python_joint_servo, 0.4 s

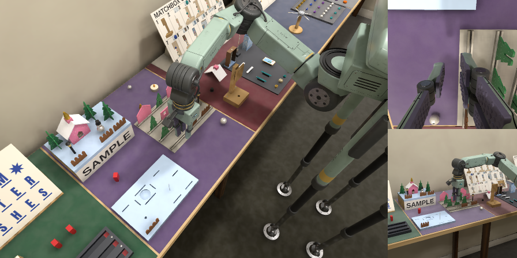R joints 20 108 -84 109 -72 90 11, 598 274 107, 1 0 -100, 98 -20 1, 20. Torso joints 614. Base. Camera 350 707 827, 25 -52 -82, -90 -44 0
arm.servo_j([0.357, 1.880, -1.467, 1.904, -1.255, 1.563, 0.193])
arm.gripper.move(0.020)
torso.move(0.614)
base.move(0.000, 0.000, 0.000)

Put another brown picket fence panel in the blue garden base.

arm.servo_j([0.588, 1.840, -1.459, 2.027, -1.284, 1.551, 0.090])
